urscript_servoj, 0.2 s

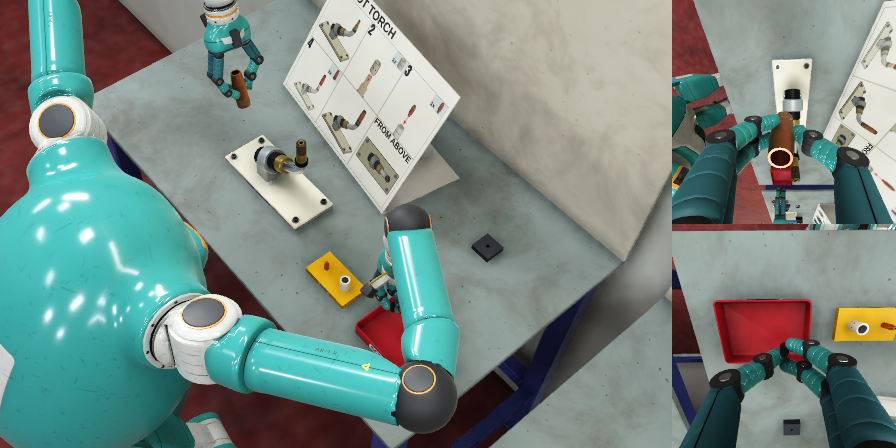R joints 107 86 -78 123 99 -82 -36, 426 -252 901, 0 1 -100, -13 99 1, 0, tips 0 -9 145, 12 10 147, -12 2 144. L joints 131 96 -87 118 -57 83 50, 414 243 1027, 0 -26 -97, 100 0 0, 13, tips 0 16 145, 12 -13 146, -12 -16 146. Torso joints 401. Base. Camera -132 -826 2233, 35 47 -81, 82 -57 2
servoj([1.8720, 1.5066, -1.3568, 2.1552, 1.7347, -1.4379, -0.6329]) # right
rq_move(255) # right
set_thumb([0.000, -0.009, 0.145]) # right
set_index([0.012, 0.010, 0.147]) # right
set_middle([-0.012, 0.002, 0.144]) # right
servoj([2.2896, 1.6811, -1.5202, 2.0658, -0.9945, 1.4451, 0.8686]) # left
rq_move(228) # left
set_thumb([0.000, 0.016, 0.145]) # left
set_index([0.012, -0.013, 0.146]) # left
set_middle([-0.012, -0.016, 0.146]) # left
set_torso([0.401])
set_base([0.000, 0.000, 0.0000])

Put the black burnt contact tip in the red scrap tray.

servoj([1.8211, 1.5244, -1.3756, 2.1486, 1.6914, -1.3942, -0.6202]) # right
rq_move(254) # right
set_thumb([0.000, -0.003, 0.143]) # right
set_index([0.012, -0.001, 0.142]) # right
set_middle([-0.012, 0.001, 0.144]) # right
servoj([2.2902, 1.6808, -1.5200, 2.0653, -0.9941, 1.4462, 0.8689]) # left
rq_move(255) # left
set_thumb([0.000, -0.014, 0.127]) # left
set_index([0.012, 0.010, 0.136]) # left
set_middle([-0.012, 0.013, 0.131]) # left
